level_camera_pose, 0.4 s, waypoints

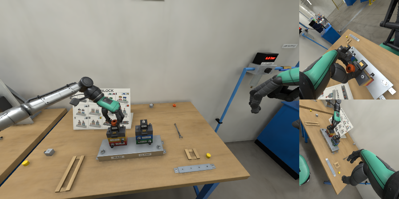R 298 156 191, 1 100 -1, -60 1 80, 54, tips 15 13 124, 24 81 125, 6 81 125, -10 40 66, -21 39 60. L -180 380 400, 2 100 -2, -100 2 10, 24, tips 15 -28 124, 24 -66 125, 6 -66 125, -10 -41 57, -22 -41 51. Base. Camera 600, 0 52 85, 100 -1 0
R574539298501600499440501580054t500500500i500500500m500500500r500500500l500500500 L455595350502600498400502510024t500500500i500500500m500500500r500500500l500500500 B500500500

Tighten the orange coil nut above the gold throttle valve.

Rr500500499 L455595350502600499403501474028t500501499i501497500m500497500l501501501
